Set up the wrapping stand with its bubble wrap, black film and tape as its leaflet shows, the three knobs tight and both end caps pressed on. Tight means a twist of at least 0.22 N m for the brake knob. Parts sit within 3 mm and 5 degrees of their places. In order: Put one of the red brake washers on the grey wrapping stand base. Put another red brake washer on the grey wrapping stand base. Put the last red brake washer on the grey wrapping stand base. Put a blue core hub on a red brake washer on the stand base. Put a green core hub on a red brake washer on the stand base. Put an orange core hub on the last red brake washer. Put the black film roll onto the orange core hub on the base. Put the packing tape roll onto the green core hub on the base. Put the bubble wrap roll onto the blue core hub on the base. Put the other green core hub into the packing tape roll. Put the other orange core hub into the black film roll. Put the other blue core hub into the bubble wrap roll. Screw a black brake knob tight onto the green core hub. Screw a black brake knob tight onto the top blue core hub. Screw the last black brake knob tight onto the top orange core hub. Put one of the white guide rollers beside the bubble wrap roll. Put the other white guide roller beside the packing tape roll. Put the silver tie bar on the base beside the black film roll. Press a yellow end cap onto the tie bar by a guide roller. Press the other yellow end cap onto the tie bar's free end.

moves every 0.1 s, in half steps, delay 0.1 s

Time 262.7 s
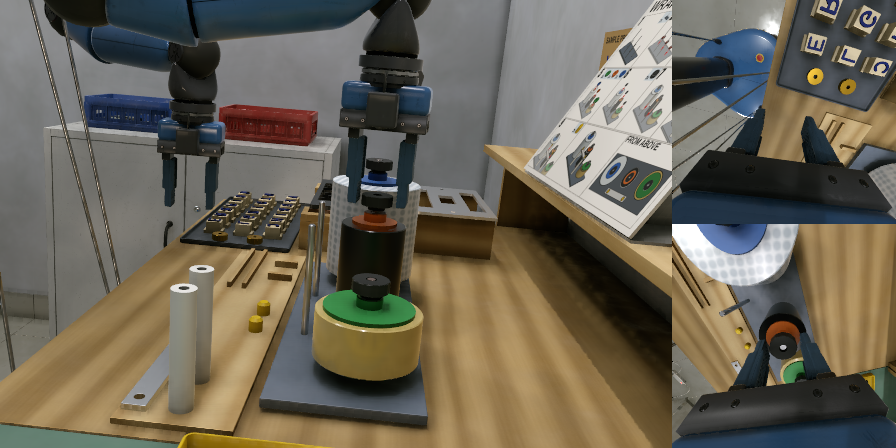C514 R514538428500600500600500501044e435484421 L446559495499600501600501504052e383487543

R500500500500398500500
R500500500500398500500
R500500500500398500500
R499500502500396500500
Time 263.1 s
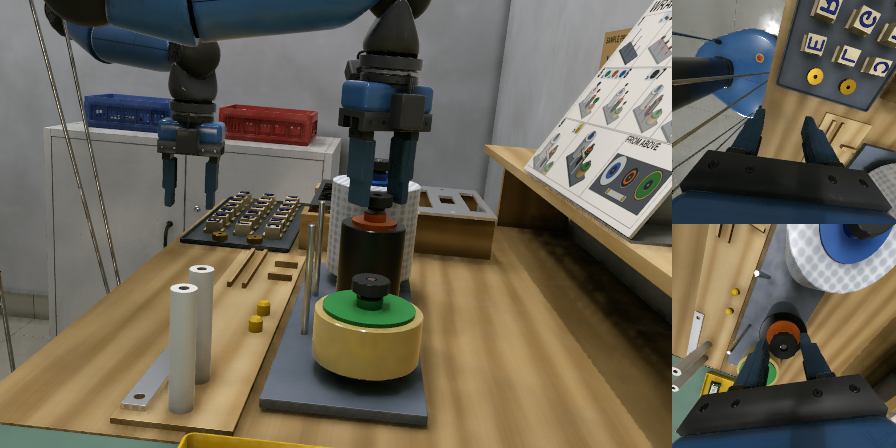C514 R514538429500600500570500571044e435484421 L446559495499600501600501504052e383487543

R499500502500398500500
R500498500500398500500
R500498500500398500500
R500500500500398500500
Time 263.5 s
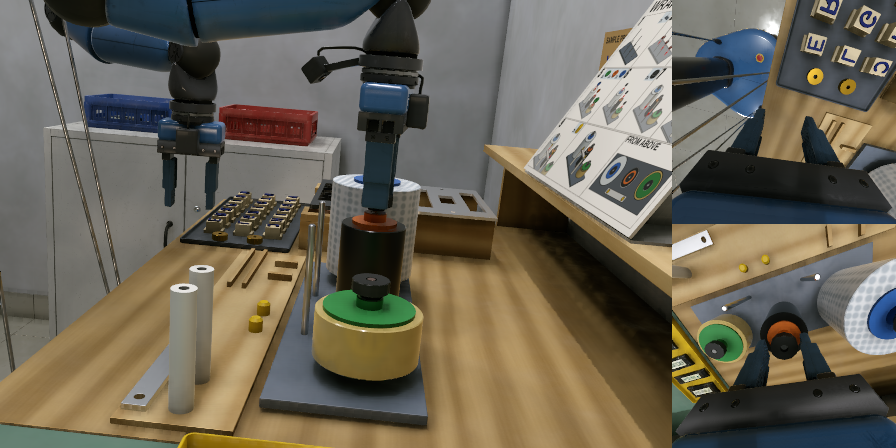C514 R514538429500600500498500600044e435484421 L446559495499600501600501504052e383487543

R500500500500398500500
R500498500498396499500
R498498499498398499500
R498500499500398500500
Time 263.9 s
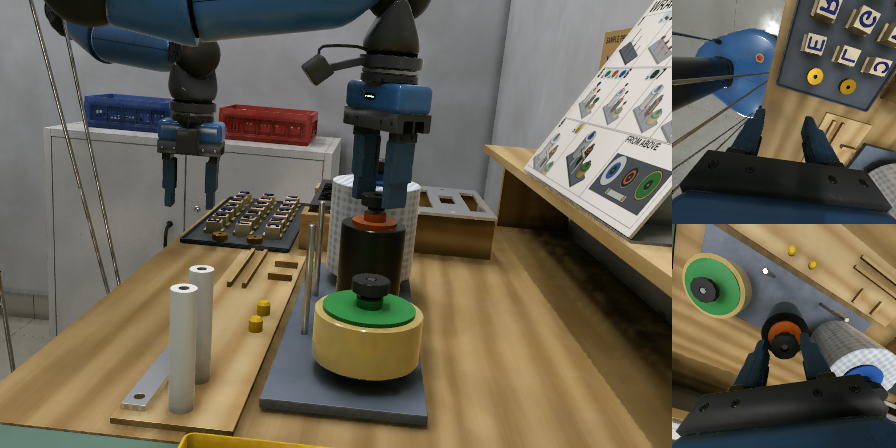C514 R514538428501600500428501569044e434484421 L446559495499600501600501504052e383487543

R500500500500398500500
R500498500500398500500
R499498502500398500500
R500498500500396500500
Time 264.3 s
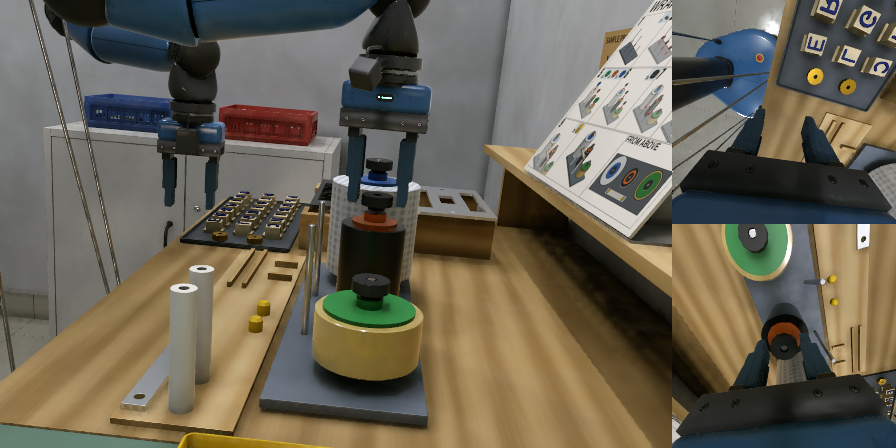C514 R514538428500600500400500497044e434484421 L446559495499600501600501504052e383487543

R500500500500396500500
R500500500500400500500
R500500500500416500500
R500500500500436500500
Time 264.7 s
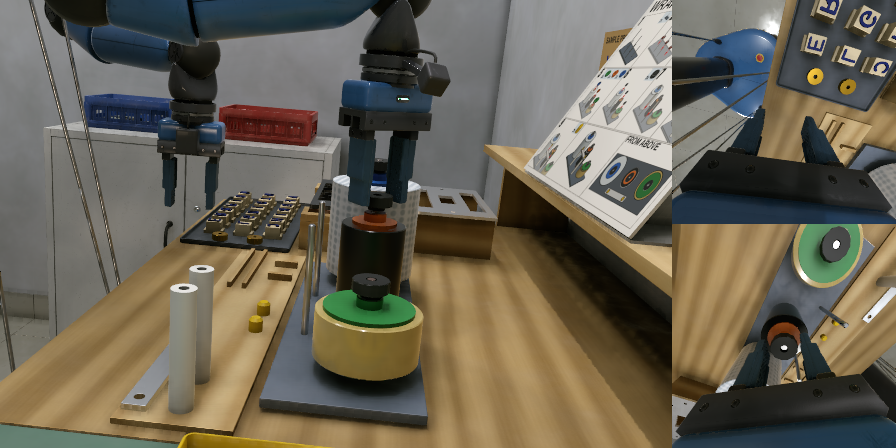C514 R514538428500600501432500426044e435484421 L446559495499600501600501504052e383487543

R500500500500464500500
hold
hold
R498498499500500500460
R498498499500500500460
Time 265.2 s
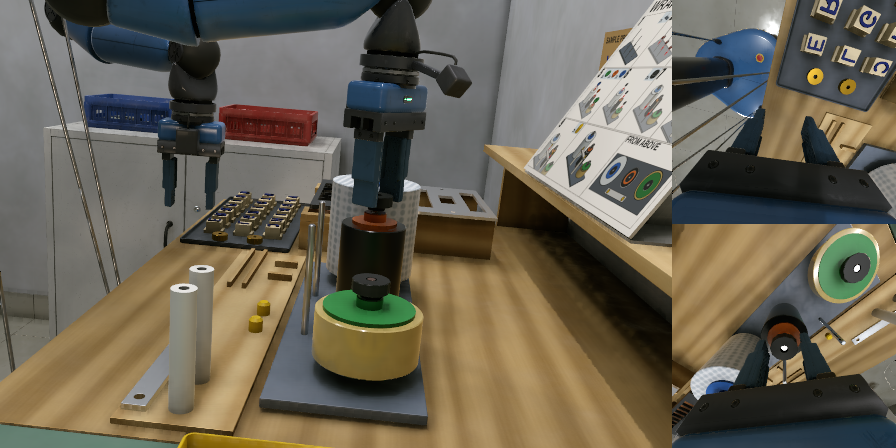C514 R514538428500600501441500420044e435484421 L446559495499600501600501504052e383487543

R500500500500500500460
hold
R500500500500500500465
hold
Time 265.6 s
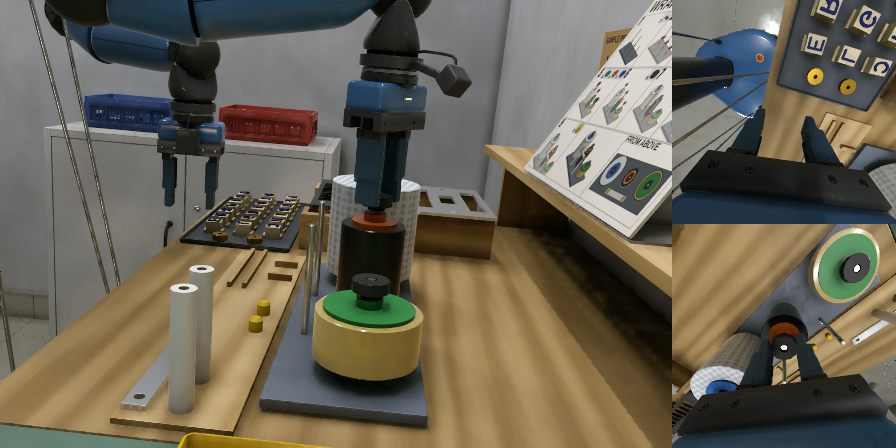C514 R514538428500600501441500420033e435484421 L446559495499600501600501504052e383487543

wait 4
R500500500500528500500
R500500500500556500500
R500500500500578500500
R500500500500594500500
